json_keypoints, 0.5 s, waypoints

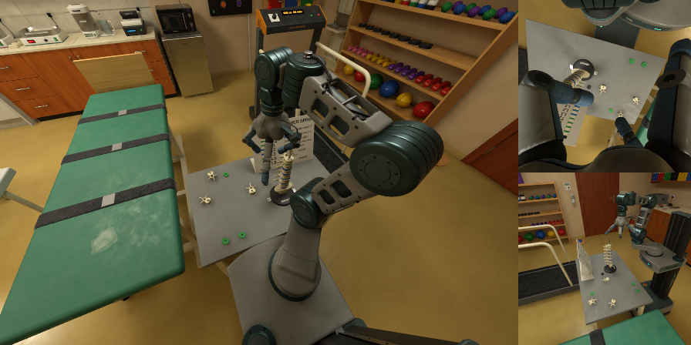R 380 -51 445, 0 0 -100, 51 86 0, 54, tips 0 -34 134, 124 0 138, 0 39 143, -124 0 138. Base. Head -22 52. Camera 10 135 859, 58 -23 -78, -37 -93 0
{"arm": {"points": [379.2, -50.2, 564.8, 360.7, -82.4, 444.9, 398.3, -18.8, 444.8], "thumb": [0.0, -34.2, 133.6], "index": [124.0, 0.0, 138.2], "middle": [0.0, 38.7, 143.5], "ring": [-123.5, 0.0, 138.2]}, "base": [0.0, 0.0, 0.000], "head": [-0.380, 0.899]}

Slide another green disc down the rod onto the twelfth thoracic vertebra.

{"arm": {"points": [328.2, 54.8, 441.0, 299.9, 41.2, 321.0, 356.3, 69.0, 321.0], "thumb": [0.0, -31.4, 127.7], "index": [123.7, 0.0, 138.1], "middle": [0.0, 30.8, 127.6], "ring": [-123.8, 0.0, 138.0]}}
